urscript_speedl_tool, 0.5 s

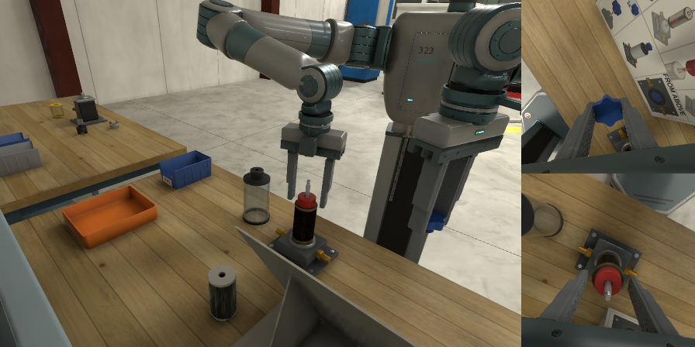R 116 371 600, 0 100 0, 90 0 -44, 66. L 268 276 386, 0 100 0, -90 0 -44, 40. Base. Camera 536, 1 46 89, 100 -2 0

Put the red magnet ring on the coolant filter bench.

speedl(in_tool([-0.001, 0.000, -0.005, 0.00, -0.01, 0.00]), a=5) # right
rq_move(194) # right
speedl(in_tool([0.000, 0.000, 0.000, 0.00, 0.00, 0.00]), a=5) # left
rq_move(194) # left
set_base([0.000, 0.000, 0.000])
